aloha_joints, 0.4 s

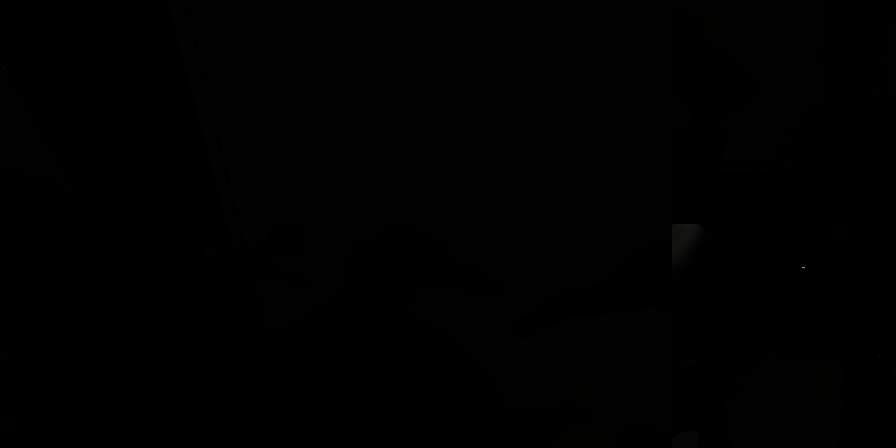R joints -64 19 -14 75 -54 128 -87, 366 36 1367, 0 0 -100, 0 100 0, 152, tips 0 -92 177, 15 90 178, -15 90 178. L joints 11 -58 -42 129 -42 43 38, 164 638 1192, 68 37 -63, 29 -93 -23, 152, tips 0 92 177, 15 -90 178, -15 -91 178. Torso joints 531. Camera 15 79 1644, 44 76 -48, 87 -50 0
[0.188, -1.016, -0.730, 2.259, -0.740, 0.744, 0.656, 1.00, 0.000, 0.092, 0.177, 0.015, -0.090, 0.178, -0.015, -0.091, 0.178, -1.110, 0.331, -0.240, 1.303, -0.948, 2.237, -1.510, 1.00, 0.000, -0.092, 0.177, 0.015, 0.090, 0.178, -0.015, 0.090, 0.178, 0.531]

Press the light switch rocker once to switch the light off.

[0.301, -1.162, -0.572, 2.226, -0.729, 1.019, 0.536, 1.00, 0.000, 0.092, 0.177, 0.015, -0.091, 0.178, -0.015, -0.091, 0.178, -1.110, 0.333, -0.240, 1.302, -0.948, 2.236, -1.510, 1.00, 0.000, -0.092, 0.177, 0.015, 0.090, 0.178, -0.015, 0.090, 0.178, 0.530]
